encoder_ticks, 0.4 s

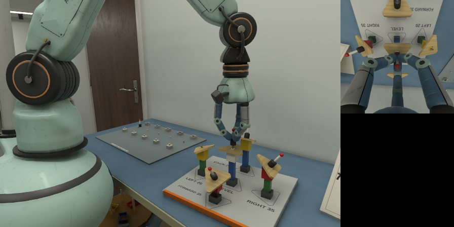R joints 43 22 113 7 41 -115, 331 -301 156, 2 2 -100, 39 92 3, 3, tips 0 -10 146, 8 5 147, -7 5 147. Torso joints 322. Base. Camera -153 -591 348, 66 72 -23, 73 -68 -4
2541,2303,3339,2123,2518,735,3,0,-10,146,8,5,147,-7,5,147,322,0,0,2048

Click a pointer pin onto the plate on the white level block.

2539,2304,3339,2122,2517,738,0,0,-7,145,3,3,144,-2,3,145,322,0,0,2048
